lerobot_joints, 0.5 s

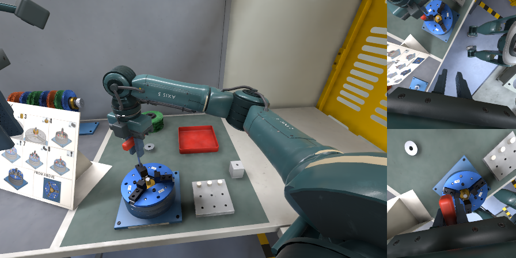R joints 82 32 -73 86 -97 102 114, 514 -157 168, -1 1 -100, -88 -47 0, 17. L joints 132 17 -99 88 -51 96 -36, 398 31 380, 0 0 -100, -96 27 0, 22. Torso joints 420. Base. Head -37 34. Camera 99 -53 516, 66 -50 -57, -60 -80 0
{"right_j1.pos": 82.1, "right_j2.pos": 32.4, "right_j3.pos": -72.7, "right_j4.pos": 86.2, "right_j5.pos": -96.6, "right_j6.pos": 102.2, "right_j7.pos": 114.5, "right_grip.pos": 16, "left_j1.pos": 131.8, "left_j2.pos": 17.4, "left_j3.pos": -99.3, "left_j4.pos": 87.6, "left_j5.pos": -50.7, "left_j6.pos": 95.9, "left_j7.pos": -36.5, "left_grip.pos": 20, "t1.pos": 420.0, "forward.pos": 0.0, "left.pos": 0.0, "turn_left.pos": 0.0, "pan.pos": -37.1, "tilt.pos": 34.5}

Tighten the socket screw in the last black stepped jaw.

{"right_j1.pos": 81.6, "right_j2.pos": 32.6, "right_j3.pos": -71.9, "right_j4.pos": 87.0, "right_j5.pos": -97.4, "right_j6.pos": 102.3, "right_j7.pos": 149.1, "right_grip.pos": 0, "left_j1.pos": 131.7, "left_j2.pos": 17.6, "left_j3.pos": -99.3, "left_j4.pos": 88.1, "left_j5.pos": -50.8, "left_j6.pos": 95.5, "left_j7.pos": -36.3, "left_grip.pos": 20, "t1.pos": 422.5, "forward.pos": 0.1, "left.pos": -0.2, "turn_left.pos": 0.0, "pan.pos": -37.1, "tilt.pos": 34.5}
